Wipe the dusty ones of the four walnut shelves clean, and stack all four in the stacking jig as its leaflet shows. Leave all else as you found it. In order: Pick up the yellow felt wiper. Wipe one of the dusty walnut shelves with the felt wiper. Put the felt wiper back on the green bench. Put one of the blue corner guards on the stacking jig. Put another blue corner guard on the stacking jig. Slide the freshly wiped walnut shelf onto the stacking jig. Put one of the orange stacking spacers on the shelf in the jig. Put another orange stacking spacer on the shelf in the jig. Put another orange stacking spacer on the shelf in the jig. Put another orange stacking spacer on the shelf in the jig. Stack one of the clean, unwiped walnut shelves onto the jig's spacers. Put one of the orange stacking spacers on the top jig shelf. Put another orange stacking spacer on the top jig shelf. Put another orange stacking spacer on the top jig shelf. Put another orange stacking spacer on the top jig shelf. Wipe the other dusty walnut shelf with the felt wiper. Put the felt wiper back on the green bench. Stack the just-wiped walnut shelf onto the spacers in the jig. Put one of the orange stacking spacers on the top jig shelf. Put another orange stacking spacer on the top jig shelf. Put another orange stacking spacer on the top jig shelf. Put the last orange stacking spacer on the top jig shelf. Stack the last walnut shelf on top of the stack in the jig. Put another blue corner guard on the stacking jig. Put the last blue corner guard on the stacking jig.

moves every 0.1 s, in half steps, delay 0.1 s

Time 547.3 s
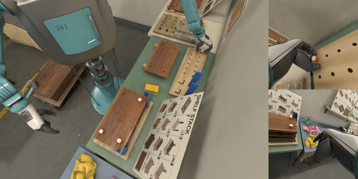C563 R400646286524597508542497409050t515502624i515591626m506543574e322623345 L606691418501600501401500516033t515477624i524429625m506429625e541588445

Lt500495500i500504500m500505500
Lt500495500i500504500m500505500
Li500504500m500505500
Lt500496500i500504500m500505500
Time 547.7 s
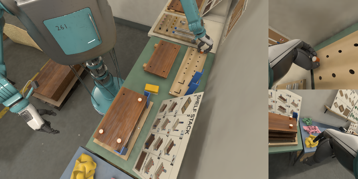C563 R400646286524597508542497409050t515502624i515591626m506543574e322623345 L607691418501600501401500516022t515471624i524433625m506435625e541588445

Lt500496500i500504500m500505500
Lt500498500i500504500m500505500
Lt500501500i500504500m501500500
Li500504500
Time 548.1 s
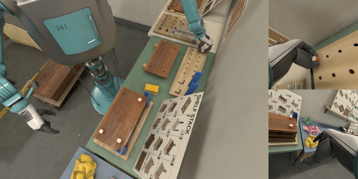C563 R400646286524597508542497409050t515502624i515591626m506543574e322623345 L607691418501600501401500516015t515469625i524439625m506440626e541588445

Lt500497499i500499500m500502499
Lt501491498i500500499m499504499
Lt501489497i500502499m499505498
hold
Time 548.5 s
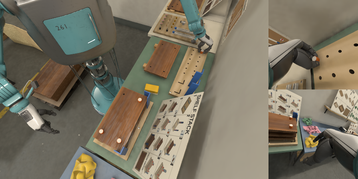C563 R400646286524597508542497409050t515502624i515591626m506543574e322623345 L607691418501600501401500516014t515468624i524439625m506440626e541588445

Lt500492498i499504499
L500496500
L501492498t500493498
L501484498
